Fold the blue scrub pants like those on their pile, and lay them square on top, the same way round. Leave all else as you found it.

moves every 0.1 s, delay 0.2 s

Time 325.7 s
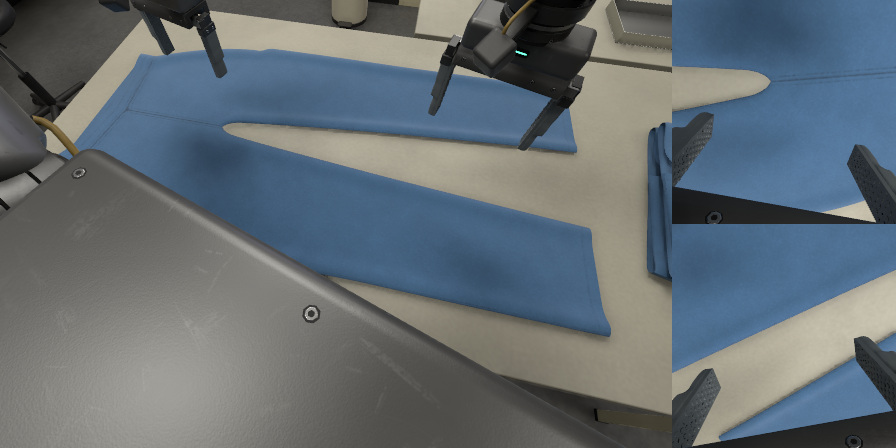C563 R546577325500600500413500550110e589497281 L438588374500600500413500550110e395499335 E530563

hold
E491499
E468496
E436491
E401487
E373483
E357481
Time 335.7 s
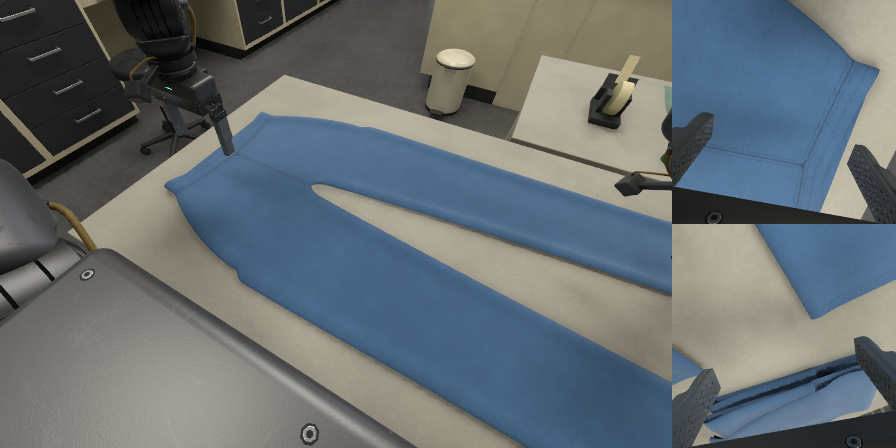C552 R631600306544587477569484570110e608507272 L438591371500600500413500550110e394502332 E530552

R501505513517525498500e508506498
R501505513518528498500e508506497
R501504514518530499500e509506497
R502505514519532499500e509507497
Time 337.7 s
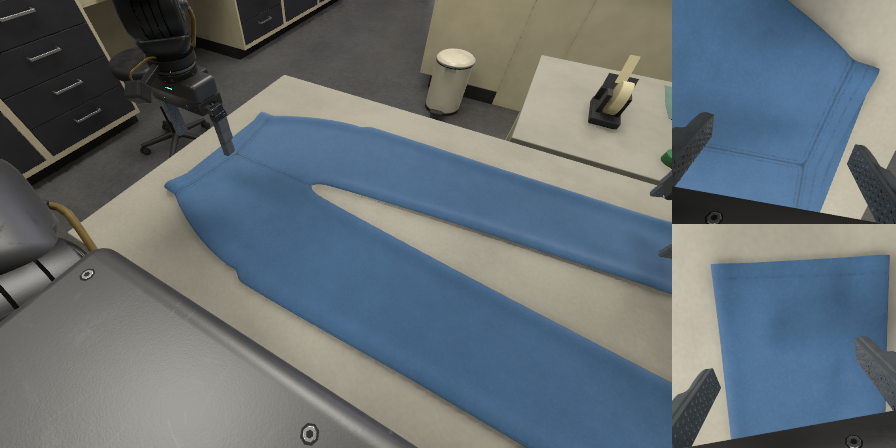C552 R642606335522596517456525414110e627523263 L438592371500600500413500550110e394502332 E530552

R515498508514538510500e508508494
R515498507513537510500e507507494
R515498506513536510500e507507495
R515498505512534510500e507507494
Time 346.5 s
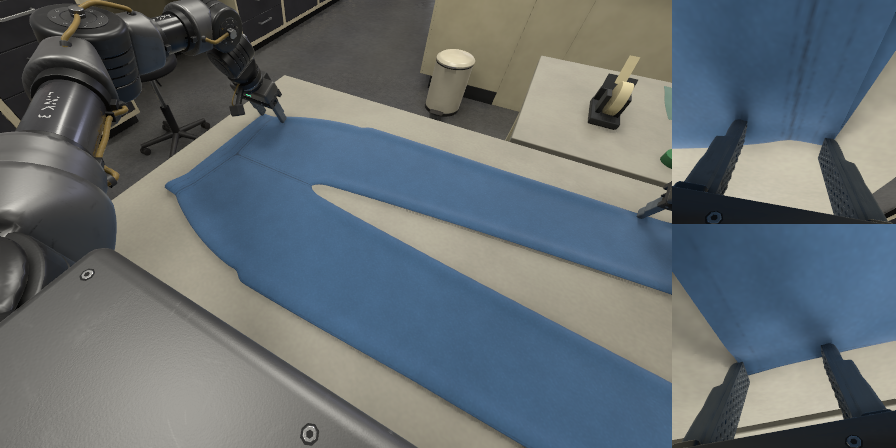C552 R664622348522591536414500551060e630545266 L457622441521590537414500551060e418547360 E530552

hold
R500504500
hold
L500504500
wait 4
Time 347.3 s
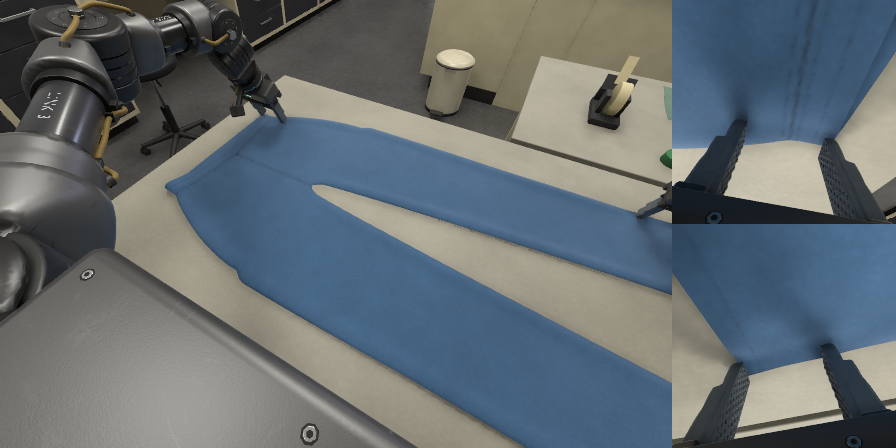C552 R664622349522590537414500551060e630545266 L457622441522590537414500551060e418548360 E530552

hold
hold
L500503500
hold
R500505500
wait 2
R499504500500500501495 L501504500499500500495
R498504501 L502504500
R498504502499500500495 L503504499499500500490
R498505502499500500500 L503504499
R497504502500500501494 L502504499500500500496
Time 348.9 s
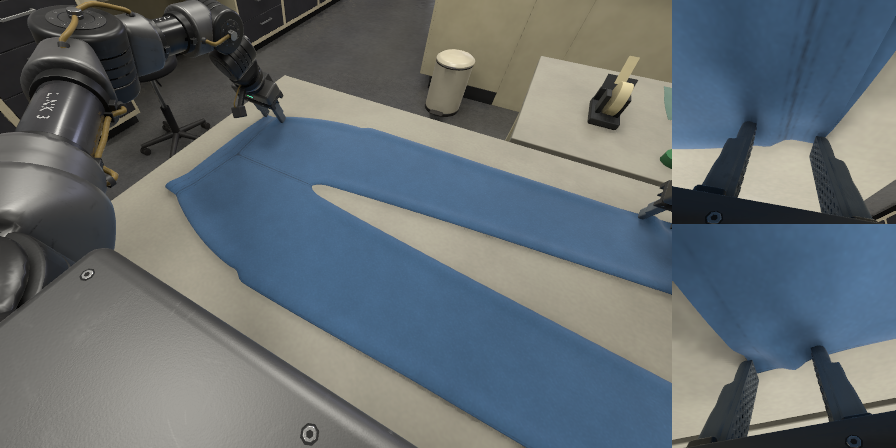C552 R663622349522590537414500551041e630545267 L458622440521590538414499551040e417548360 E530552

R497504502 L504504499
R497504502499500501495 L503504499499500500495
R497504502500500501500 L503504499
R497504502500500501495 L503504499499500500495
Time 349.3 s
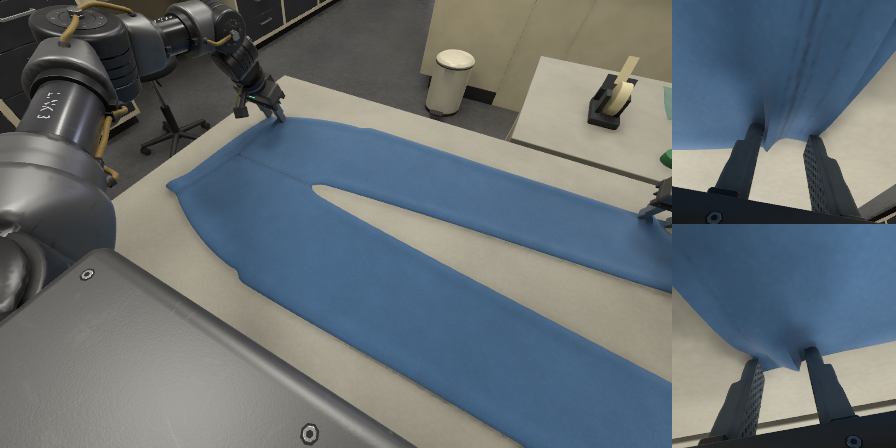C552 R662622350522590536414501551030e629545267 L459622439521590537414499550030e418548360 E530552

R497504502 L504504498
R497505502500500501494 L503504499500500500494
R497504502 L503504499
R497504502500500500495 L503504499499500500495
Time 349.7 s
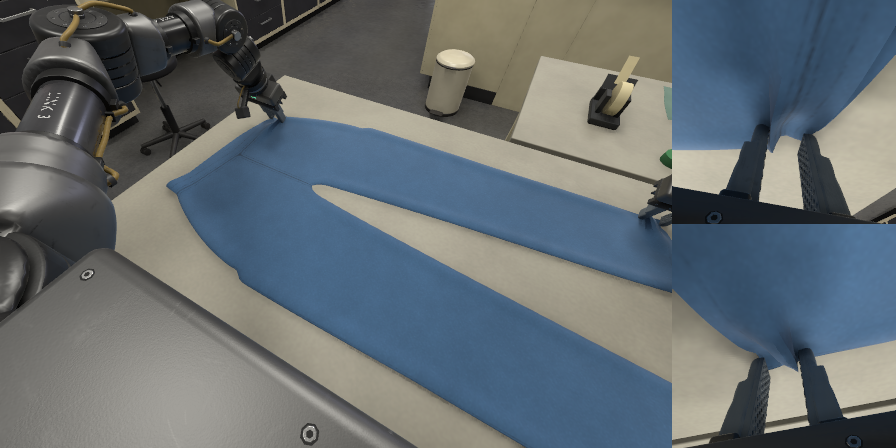C552 R661622350522590537414500551020e629545267 L460622439521590537414499551020e418548360 E530552

R497504502 L503504499
R497504503499500501495 L503504499499500500494
R497505502 L503504499
R497504502500500501497 L503504499500500500497
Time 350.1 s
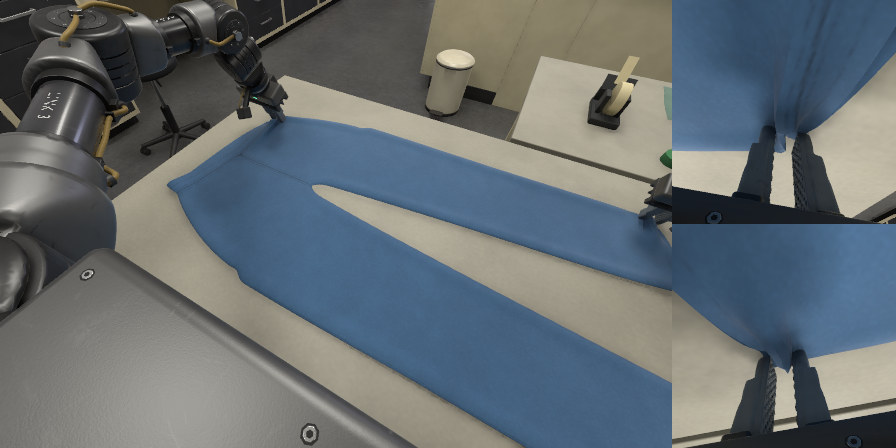C552 R660622351522590537414500551011e629545268 L461622438521590537414500550010e418548360 E530552

R497504502 L503504499
R497504502 L503504499
R497505503499500500495 L503504499
R497505502 L503504499
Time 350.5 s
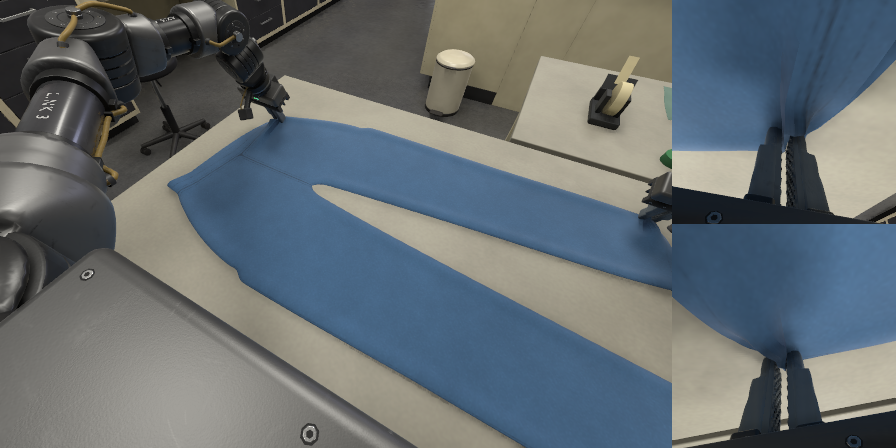C552 R659622351522590537414500551007e629545268 L462622438521590538414499550006e417548360 E530552

R499504501
hold
hold
hold
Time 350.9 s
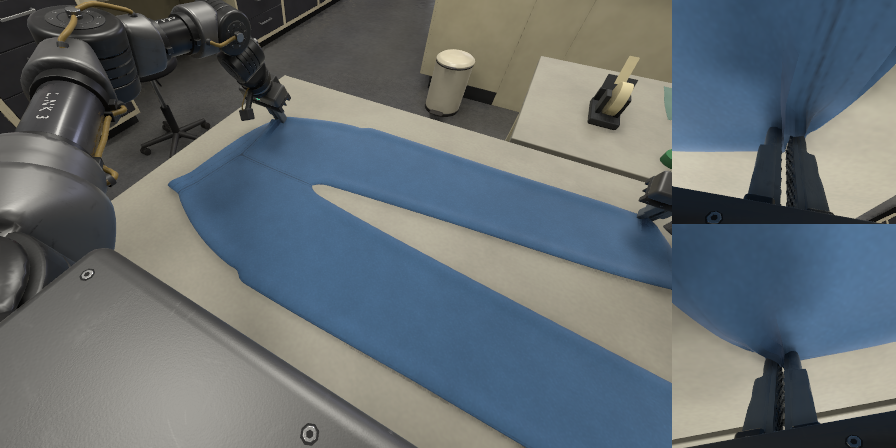C552 R658622352522590537414500551004e628545269 L463622437521590538414499550006e417548360 E530552

R500505501
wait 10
R500504500
R500502500 L501502500
R499499499500499500500 L501500500
R499495498500498500500 L500497500499501500500
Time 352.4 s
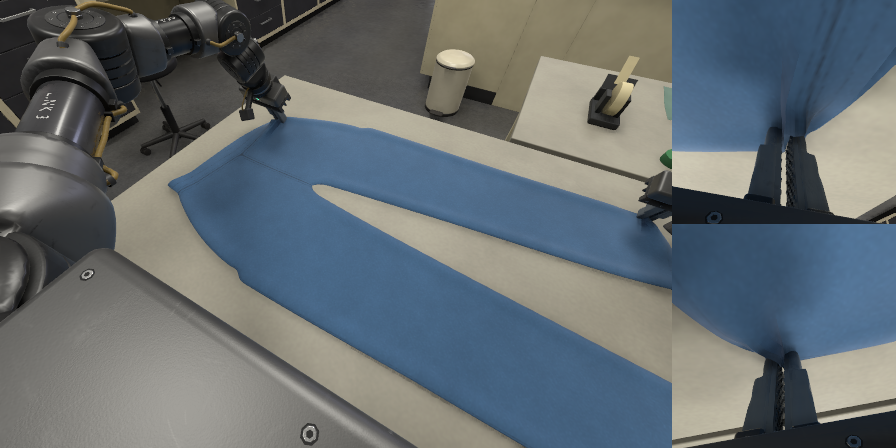C552 R658622352522590537414500551004e628545269 L463622437521590538414499550006e417548360 E530552

R499491498 L500494499
R499487497500499500500 L499492499500502500500
R498487497500499499500 L499491499
R499487497500498499500 L499491499501501501500
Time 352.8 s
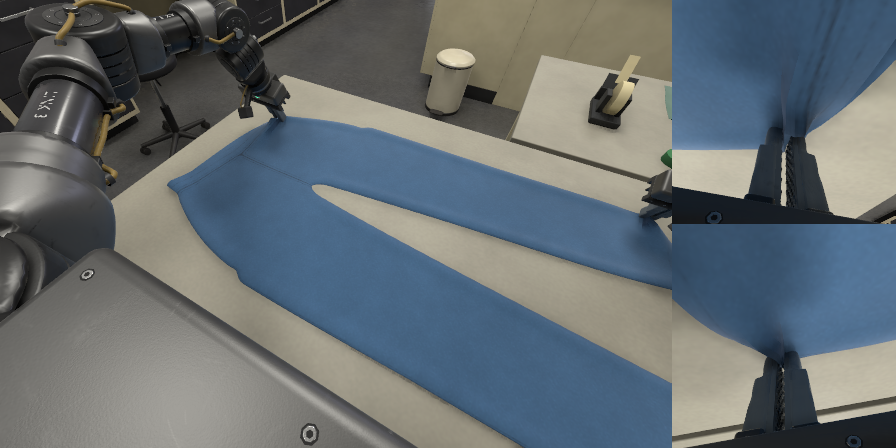C552 R657620351521590537413500550004e629542266 L463620437522590537414500551006e417546359 E530552

R499488498 L500490499501501501500
R499488498500498500500 L500491499
R498489498 L499492499500502500500
R499490498 L499493498
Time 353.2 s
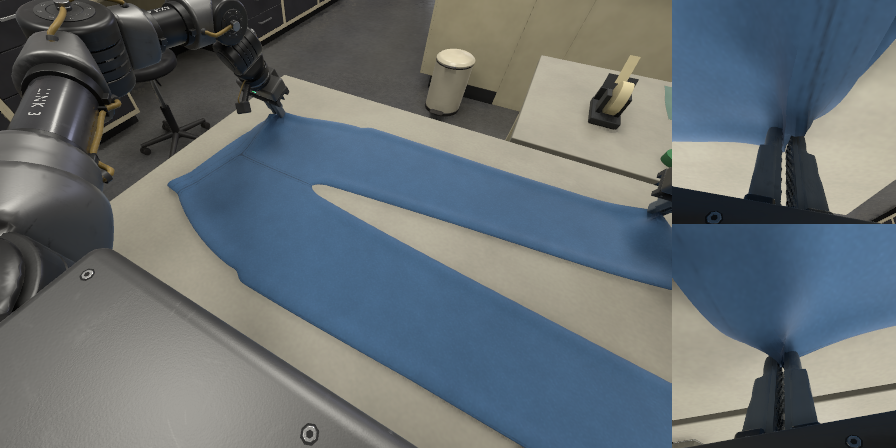C552 R657615350522590538412501548004e631539264 L462617436521590537415498553006e416544359 E530552

R499492498499499499500 L499494499
R500495499
hold
hold
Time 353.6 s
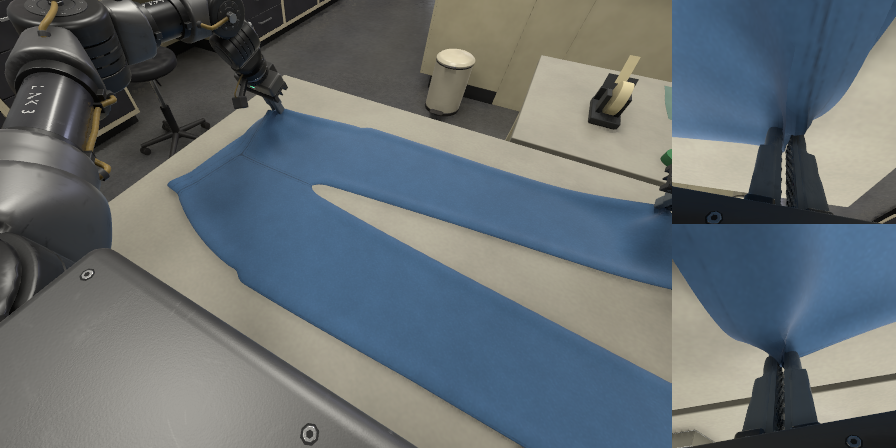C552 R656611349522590537411502546004e631537264 L462614436522590537416498554006e415543358 E530552

hold
hold
L500500499500500500497
hold
hold
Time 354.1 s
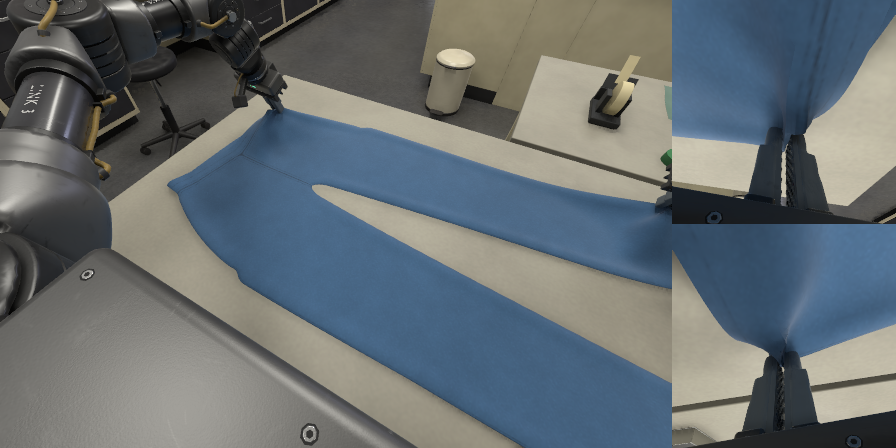C552 R656611349522590537411502546004e631537264 L462614436522590537416498554005e415543358 E530552

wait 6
R499495498500498499500 L499496500501503501500
R498490496500495498500 L499493499503505502500
R498485494500493496500 L498490497503507503500
R497484494499492496500 L497490496504508503500
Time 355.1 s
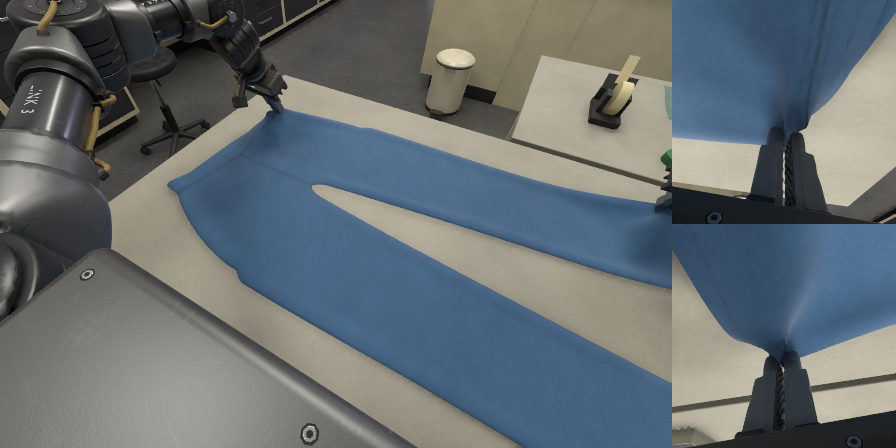C552 R656610349522590538411503545004e631536262 L462613436522590537417497556004e415543358 E530552

R497482493499491495500 L497489496504509503500
R496482492499490495500 L497489496504510503500
R496480491499490494500e504481487 L496488496504511504500
R496480490498489494500 L496487495505511504500
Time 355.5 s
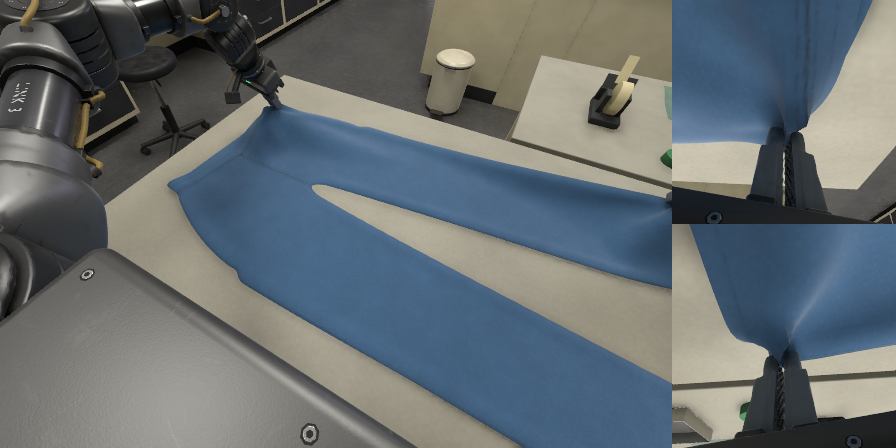C552 R655603346523589539406509534004e634531258 L461609434523589539424491565004e411541356 E530552

R495479489498489494500 L496487495506511505500
R494480488499488494500 L495488494505512505500
R494481487499488493500 L495488494505513505500
R494483486498488493500 L495489493505513504500
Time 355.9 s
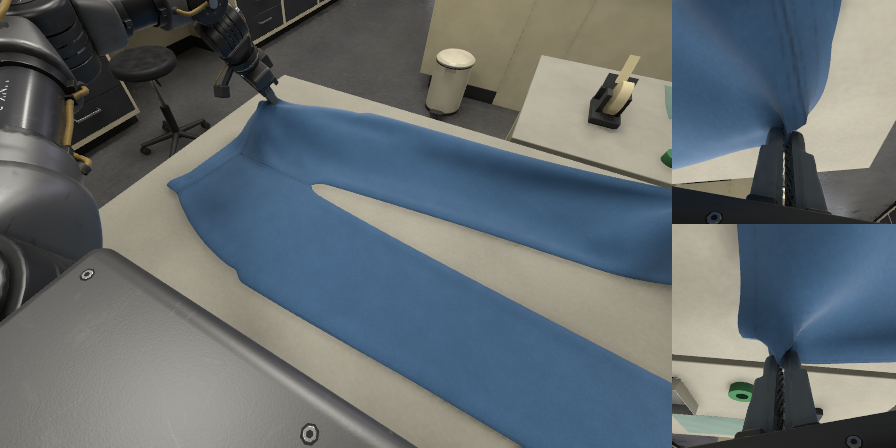C552 R653595343524588541403517519004e635524252 L460605432524588542436482574004e407539354 E530552

R494483486498487494500 L495490493505514504500
R493483486498485495500 L494491492504515504500e488494493
R493485485498484495500 L494492492504515504500e489493493
R492486484498485495500 L495491492504515504500e489495493
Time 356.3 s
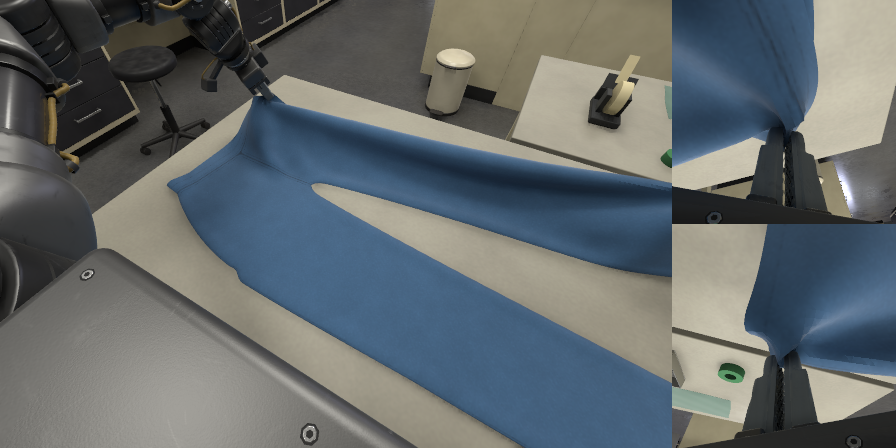C552 R650588337524586544403526502003e638519245 L458600430527586543452474584004e401537351 E530552

R492487483499485495500 L494492491503515504500
R492487484499486495500 L493493492503514504500
R493488484498487496500 L493495492503513504500
R493490485498487496500 L494495492503513504500
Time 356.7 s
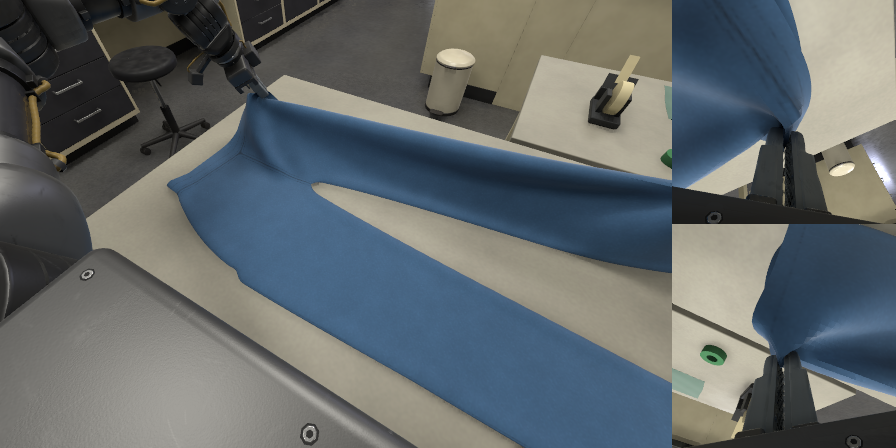C552 R647583331520586548407532481003e640516237 L456597426531586541471468590004e397536349 E530552

R493492486498488496500 L495495492503512503500
R494494486498489496500 L495496493503511503500
R494493487499491497500e501493487 L495497494502510503500
R495494489499492498500 L495498495502508502500
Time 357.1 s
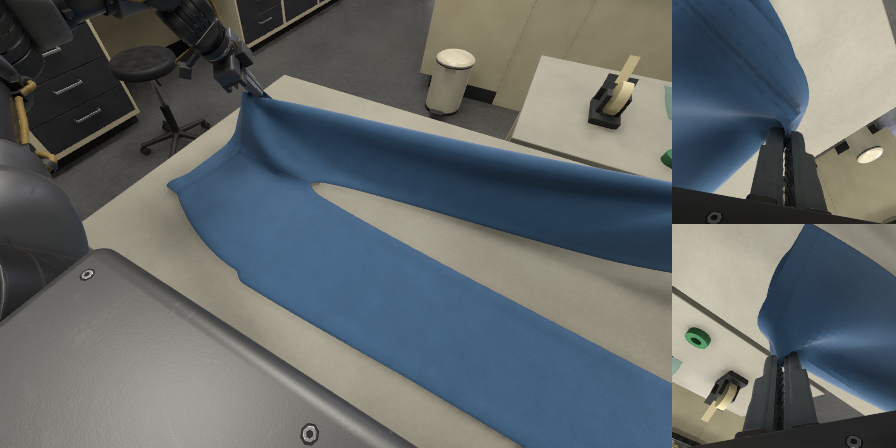C552 R644579326517586549414537465003e642514231 L454595423535586539489463592004e394536346 E530552

R498497493 L496499497501504501500
R500499497499498499500
hold
L499500501500500501500
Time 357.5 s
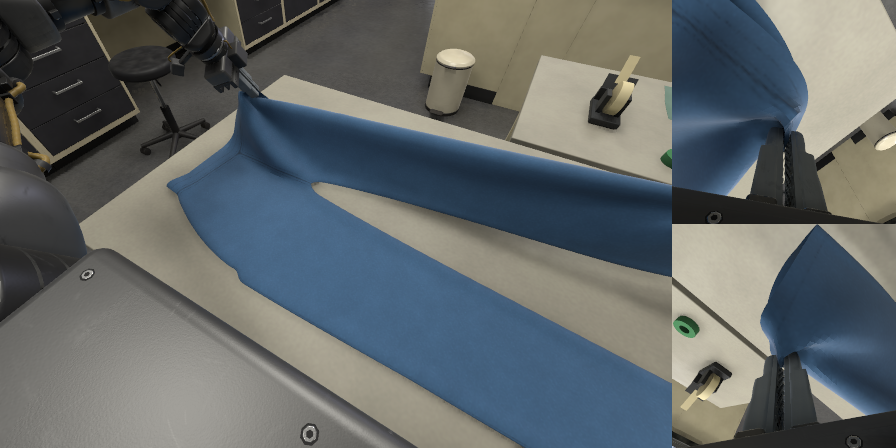C552 R642577322514586550419538457003e642512228 L453594421536585537498461592004e392536346 E530552

hold
hold
hold
hold
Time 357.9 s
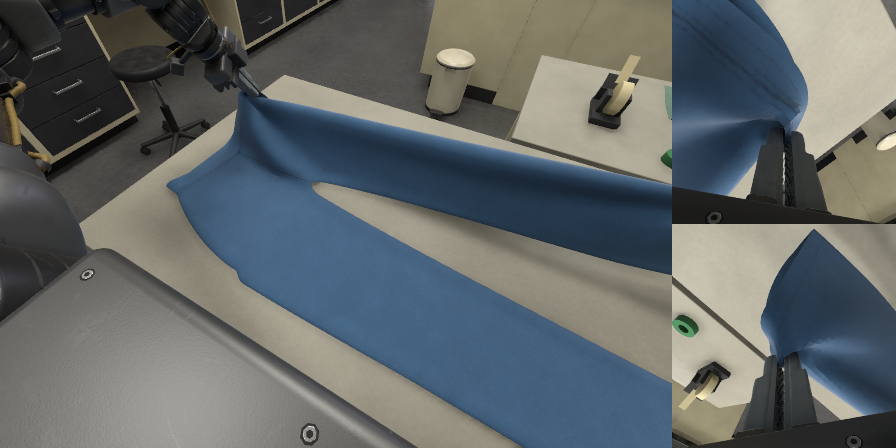C552 R642577322514586549419539456003e642512227 L453594421536586537498461592004e392536346 E530552

hold
hold
hold
hold
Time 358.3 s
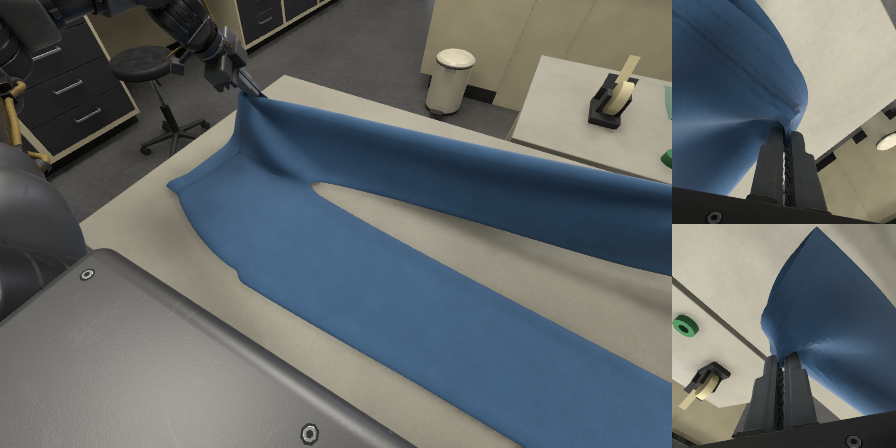C552 R642577322514586549419539456003e642512227 L453594421536586537498461592004e392536346 E530552

hold
B499500500
B491500500
B477500500
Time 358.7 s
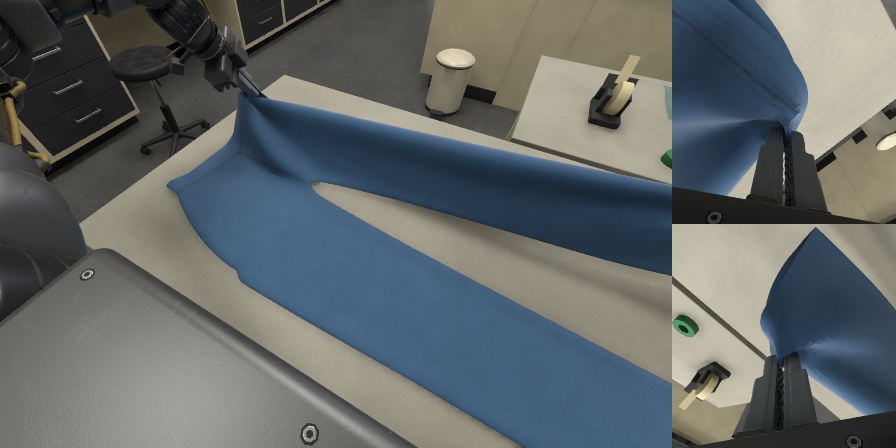C552 R642577322514586549419539456003e642512227 L453594421536586537498461592004e392536346 E530552

B462500500
B450500500
B442500500
B438500500
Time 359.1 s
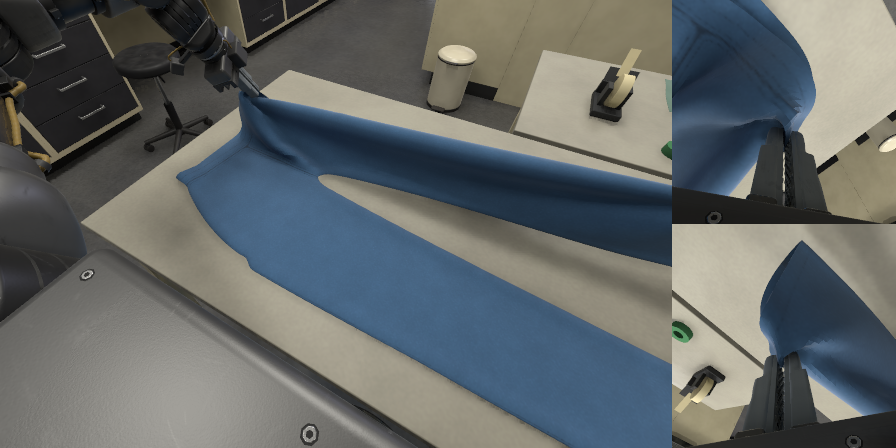C552 R642578322514586549419538456003e642512227 L453595421536586537498461592004e392536345 E530552

B441500500
B446500500
B458500500
B471500500
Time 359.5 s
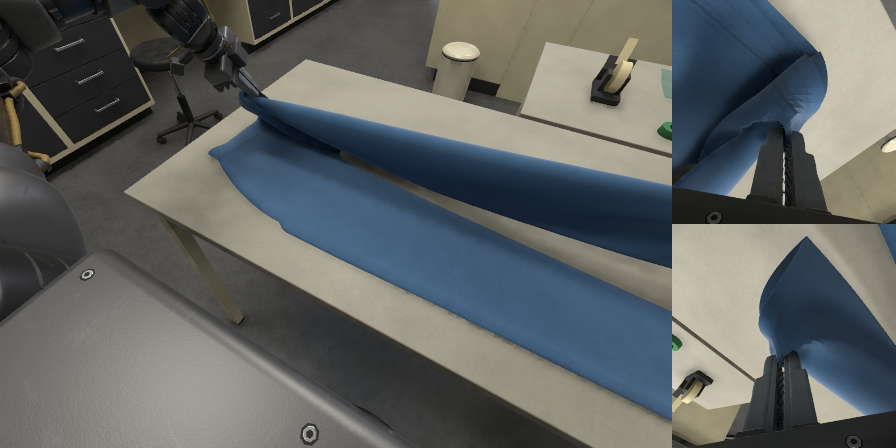C552 R642577322514586550419539456003e642512228 L453594422536585537498461592004e393536346 E530552

L500502502 B487500500
hold
hold
hold
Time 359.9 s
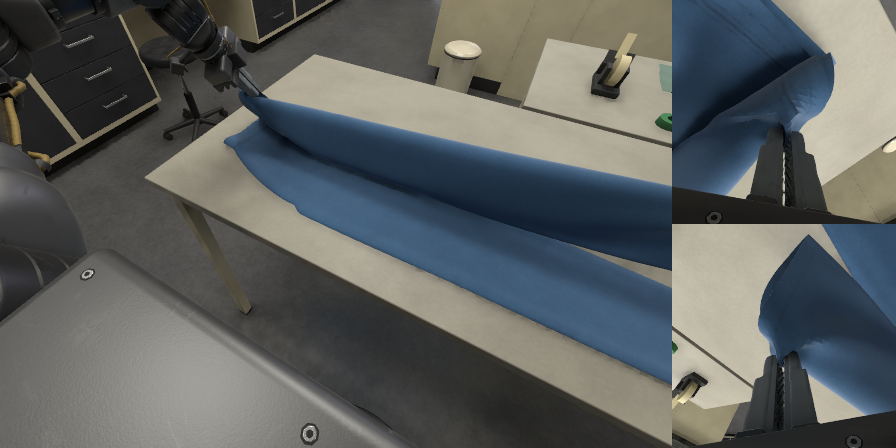C552 R642577322514586550419539456003e642512228 L453594421536585537498461592004e393536346 E530552

hold
hold
hold
hold
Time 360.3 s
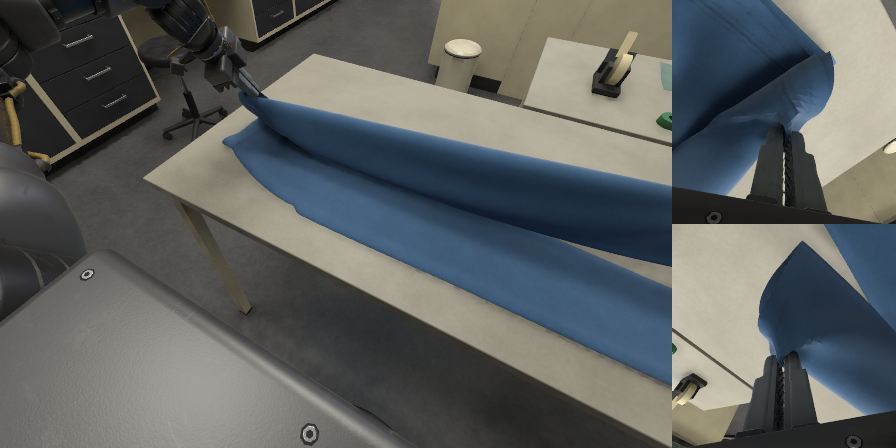C552 R642577322514586549419539456003e642512228 L453594421536586537498461592004e393536346 E530552

hold
hold
R500499499500500500500 L500499499500500500500
hold
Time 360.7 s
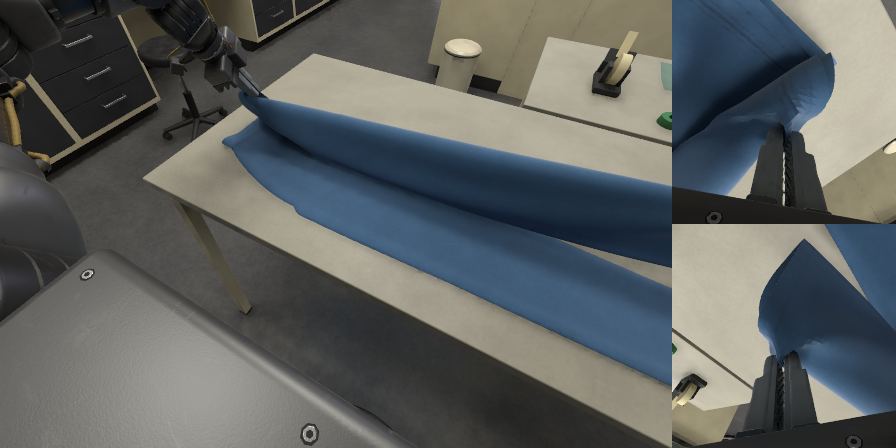C552 R642577322514586549419539456003e642512228 L453594421536586537498461592004e392536346 E530552

hold
hold
hold
hold
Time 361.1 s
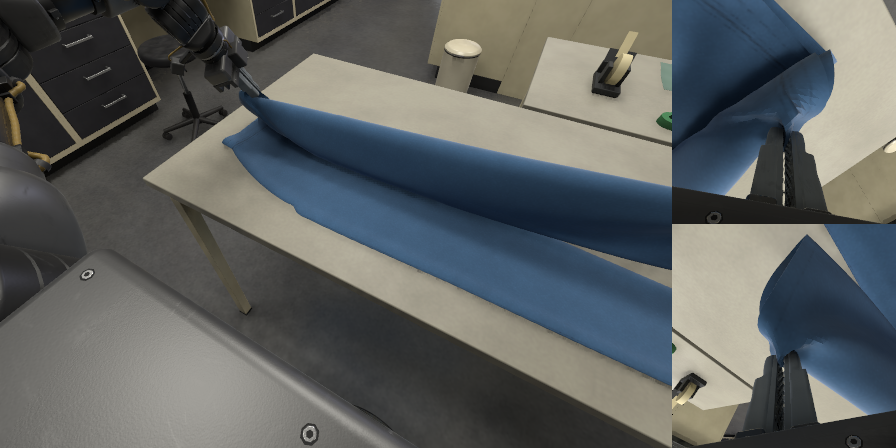C552 R641577322514586549419539456003e642512227 L453594421537586537498461592004e392536346 E530552

hold
hold
hold
hold
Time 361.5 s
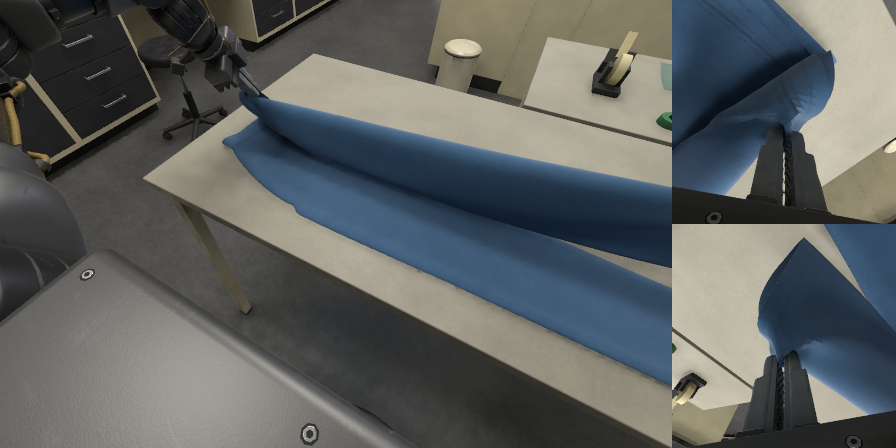C552 R642577322514586550419539456003e642512227 L453594421537586537498461592004e392536346 E530552

hold
hold
hold
hold
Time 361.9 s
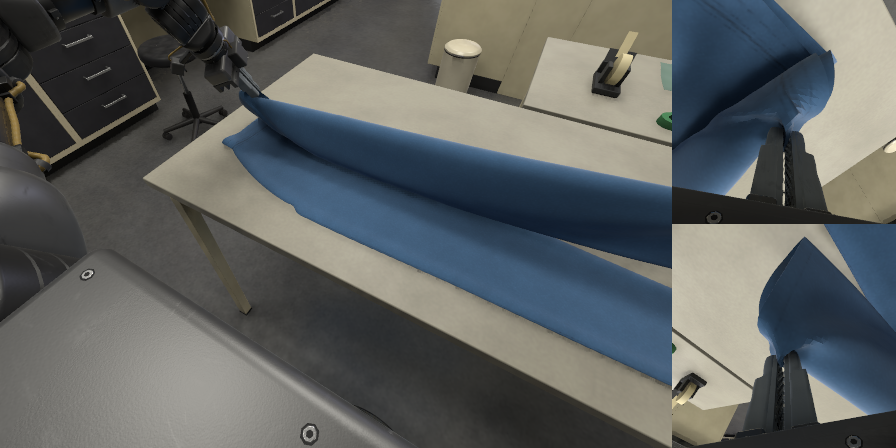C552 R642577322514586550419539456003e642512227 L453594421537586537498461592004e392536346 E530552

hold
hold
hold
hold
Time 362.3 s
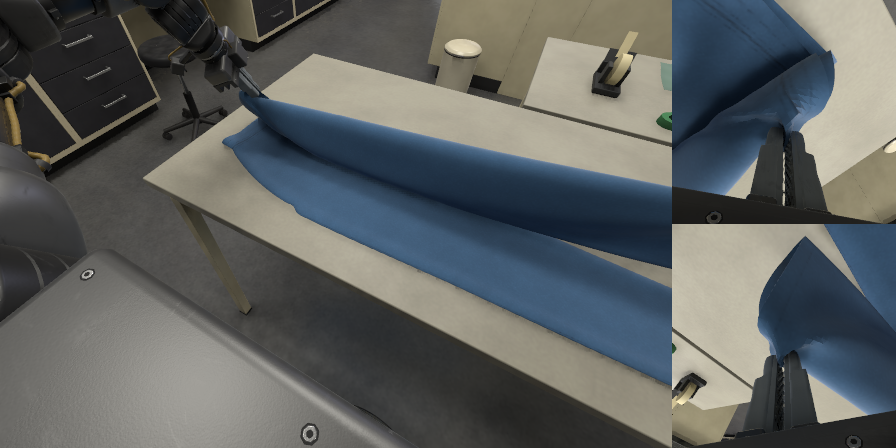C552 R642577322514586550419539456003e642512227 L453594421537586537498461592004e392536346 E530552

R499503498500497499500 L498501499501503501500
R498505496500494499500 L498503498501506501500
R497507494499492498500 L497504497501508501500
R496508493499491498500 L497504496501509501500
R495509493499489498500 L497505496501511502500
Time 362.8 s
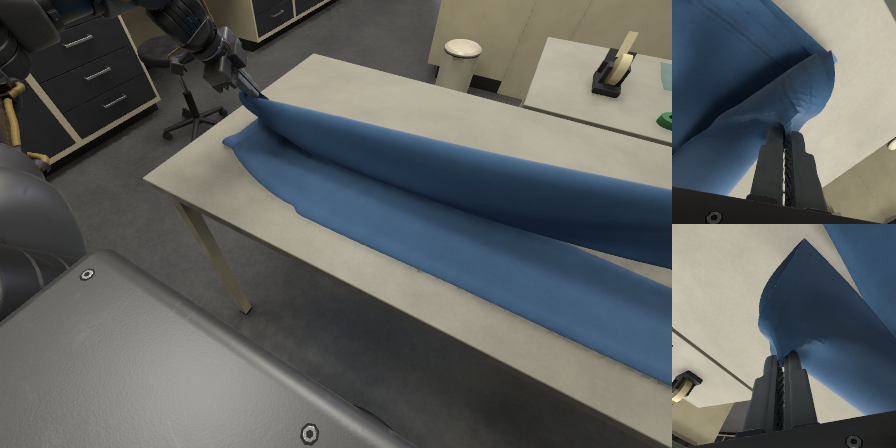C552 R641579321512586550422539452003e643513226 L453595421538585536503460592004e392536345 E530552

R494510492500488498500 L497506495502512502500
R494511490500487498500 L498506495502513502500
R494511488500487498500 L497506494502513502500
R493512487499486497500 L497506495502514502500
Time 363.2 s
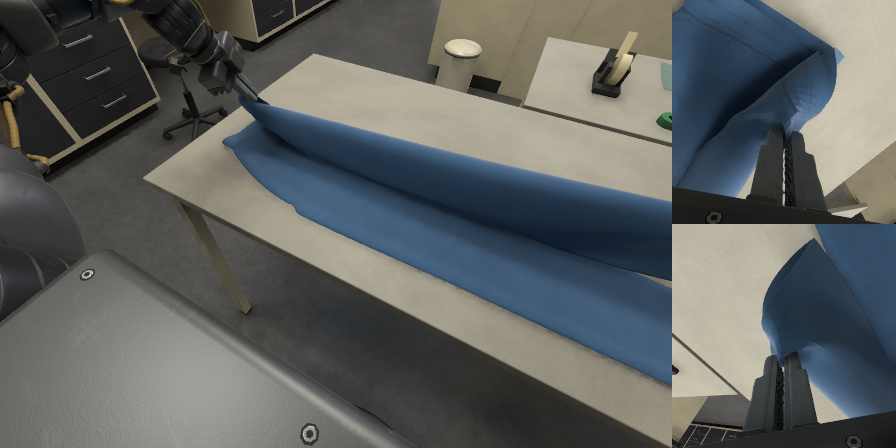C552 R638582318507586551431541440003e645516222 L452597419541585531518459589004e391537345 E530552

R492513487499485497500 L496507495502515502500
R491513486500485497500 L496508495502516501500
R490514484501484498500e505507482 L497508494502516500500
R489514481502484498500e505509480 L496508493503516500500
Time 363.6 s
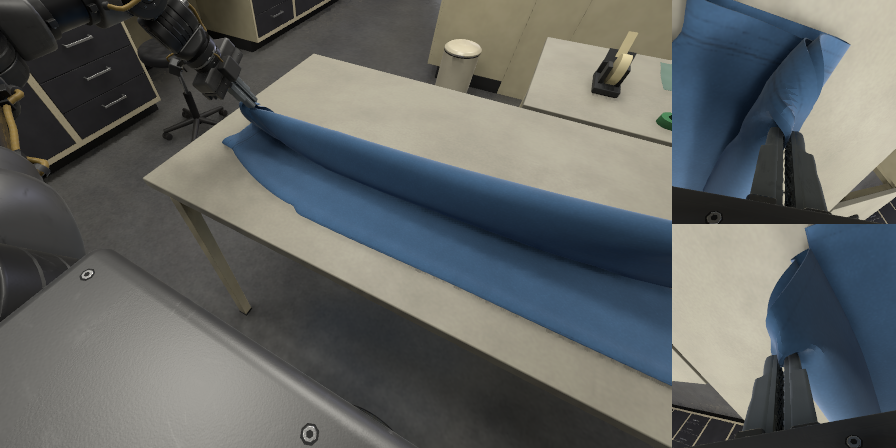C552 R635587313500586551446543428003e647520217 L451600417545586525536457583004e391538345 E530552

R488514480502483498500 L496508493503516500500
R487514479502483497500 L496508493503516500500
R487515479501483497500 L496509494503516500500
R487515478501484498500 L496510494503517500500
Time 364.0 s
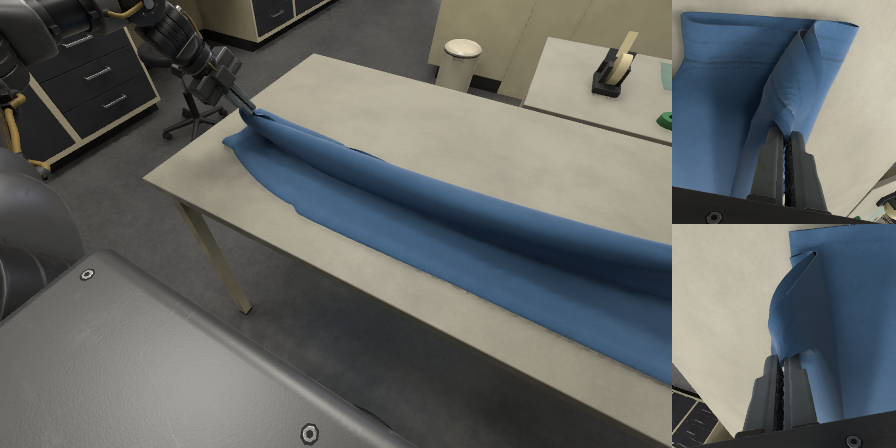C552 R631592307492585553462546420003e649523211 L450602415550585519551454573004e390539345 E530552

R487516478502483498500 L496509494503517499500
R488516480503484497500 L497509494504516499500
R489517481503484497500 L497509494505515499500
R489517482503485497500 L497509495505514499500e500498500
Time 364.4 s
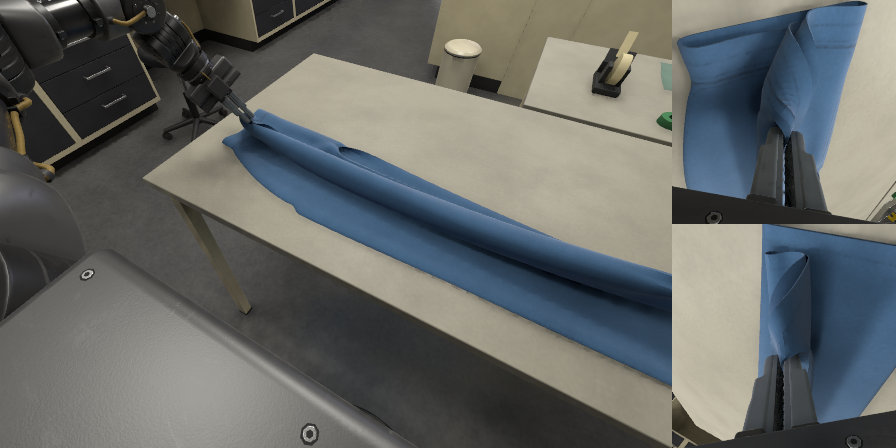C552 R625598298482584552485550415003e651530201 L449606412554584509567451555004e391540345 E530552

R490517483503486496500 L497509495505514499500
R490517483503487496500 L497509495505514499500
R491516484503487497500 L498509496505513499500
R491515486503488497500 L498509496504512499500
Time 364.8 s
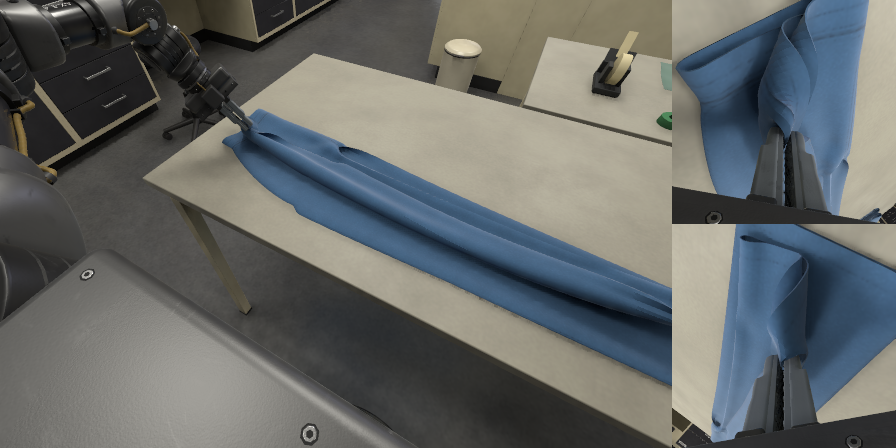C552 R621605291476582551505554416003e652535195 L448610410557582503576446537004e392540346 E530552

R492515487503489497500 L498508496504511500500
R493514488503489497500 L498508496504510500500
R493514489502490497500 L498507497504510499500
R494512490502491498500 L498507497503509499500
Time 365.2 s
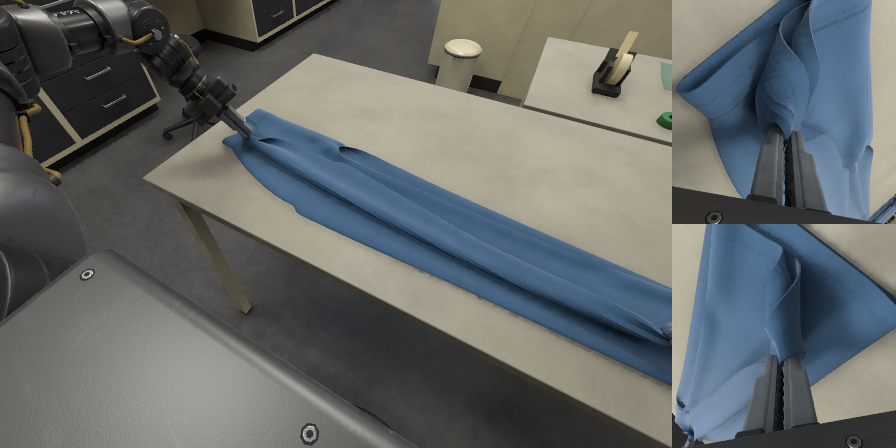C552 R618611285471581551521557420003e652539191 L447614408558582499580444521004e393541347 E530552

R495511491502493498500 L498505498503508499500
R497506495501496499500 L499503498
R499502498500498499500
hold
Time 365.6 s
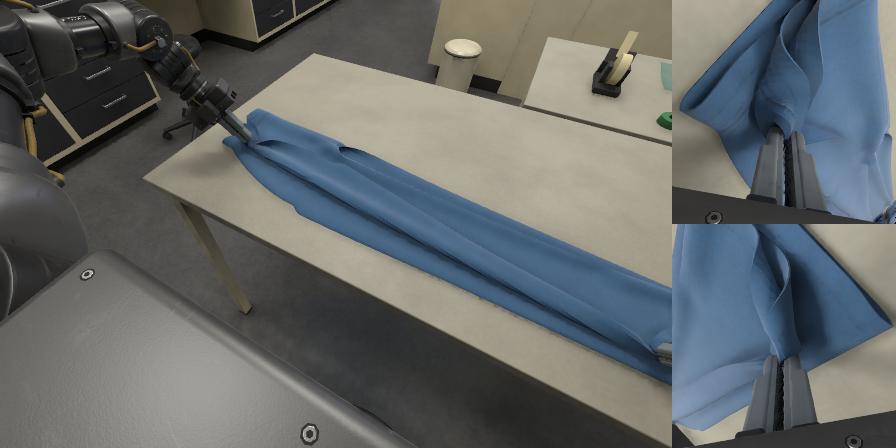C552 R615616282468581549531558425003e652542189 L446616407559581496581442509004e394541347 E530552

R500500500
hold
R500500499500500500515 L500500500500500500515
R500501499500500500511 L500501500500500500510
R500501499500500500525 L499502500500500500524
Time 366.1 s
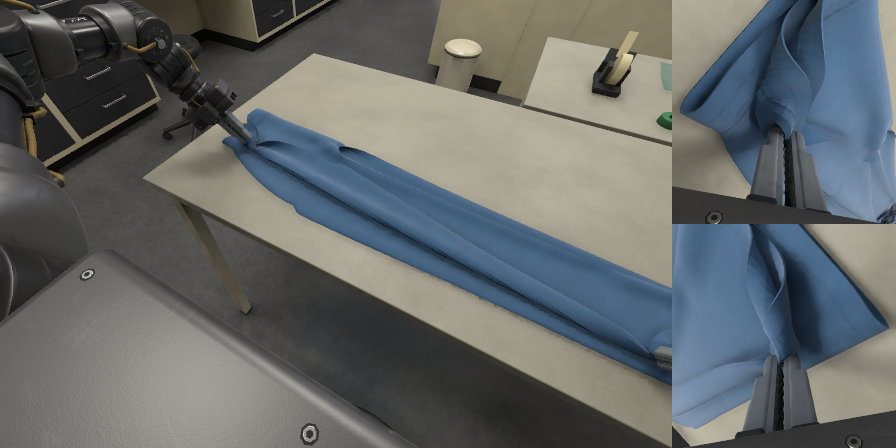C552 R615616281468581549532558425003e652542189 L446616407559581496581442509004e394541347 E530552

R501501499 L498502500
R502501498500500500526 L497501501500501501520
R502501498 L497500501
R502501498500500500515 L498500501501500500515
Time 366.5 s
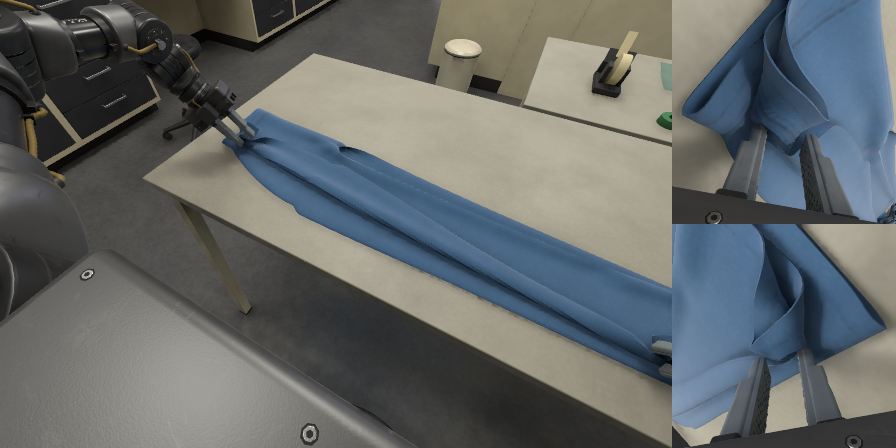C552 R615617281468581549532558425028e652542189 L446617407559581496581442509028e394542347 E530552

R503500497 L497500501
R503498496499501501503 L495500501500498500503
R504497496499504501500 L493498502498496501500
R507494496498506501500 L491495504498494502500
